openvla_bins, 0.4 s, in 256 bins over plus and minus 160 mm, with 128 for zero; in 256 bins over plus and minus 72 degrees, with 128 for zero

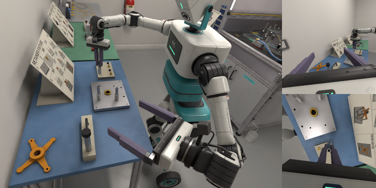R -268 -193 1090, -12 76 64, -98 -20 5, 15. L -34 66 486, -81 -39 43, 58 -49 65, 128. Base. Camera 709, 11 -76 -64

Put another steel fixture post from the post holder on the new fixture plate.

134 149 106 131 106 109 0 128 128 128 128 128 128 255 128 128 128
